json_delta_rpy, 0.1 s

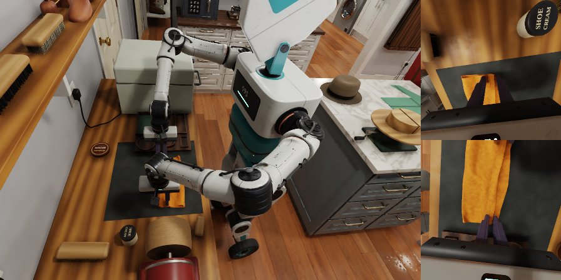R 449 -48 21, 2 10 -100, 99 -16 0, 12. L 485 162 22, -2 -10 -99, 99 -16 0, 30. Base. Camera 529 623 830, -29 -65 -71, -95 30 11

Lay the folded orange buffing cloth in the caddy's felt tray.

{"right": {"position": {"x": 1.2, "y": 0.1, "z": 6.7}, "grip": 0.20}, "left": {"position": {"x": 0.6, "y": -0.1, "z": 8.3}, "rotation": {"roll": 0.3, "pitch": -0.1, "yaw": -0.2}}}
